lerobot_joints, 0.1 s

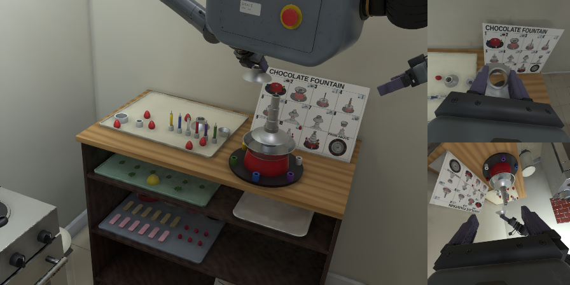R joints -53 116 19 126 -9 21 60, 376 -182 429, 7 76 -64, -100 9 0, 94. L joints 51 75 -101 133 17 -57 -102, 432 282 352, 76 0 -65, 0 -100 0, 44. Torso joints 768. Base. Camera -896 -429 861, 73 48 -49, 58 -81 7
{"right_j1.pos": -52.9, "right_j2.pos": 116.3, "right_j3.pos": 18.5, "right_j4.pos": 125.8, "right_j5.pos": -8.5, "right_j6.pos": 21.1, "right_j7.pos": 59.8, "right_grip.pos": 100, "left_j1.pos": 50.6, "left_j2.pos": 75.1, "left_j3.pos": -101.2, "left_j4.pos": 132.5, "left_j5.pos": 17.4, "left_j6.pos": -56.5, "left_j7.pos": -101.6, "left_grip.pos": 47, "t1.pos": 768.2, "forward.pos": 0.0, "left.pos": 0.0, "turn_left.pos": 0.0}

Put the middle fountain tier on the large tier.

{"right_j1.pos": -52.7, "right_j2.pos": 116.2, "right_j3.pos": 18.5, "right_j4.pos": 125.8, "right_j5.pos": -8.6, "right_j6.pos": 21.1, "right_j7.pos": 59.8, "right_grip.pos": 100, "left_j1.pos": 49.7, "left_j2.pos": 71.5, "left_j3.pos": -105.4, "left_j4.pos": 135.4, "left_j5.pos": 28.8, "left_j6.pos": -58.1, "left_j7.pos": -113.0, "left_grip.pos": 36, "t1.pos": 767.6, "forward.pos": 0.1, "left.pos": 0.0, "turn_left.pos": 0.0}
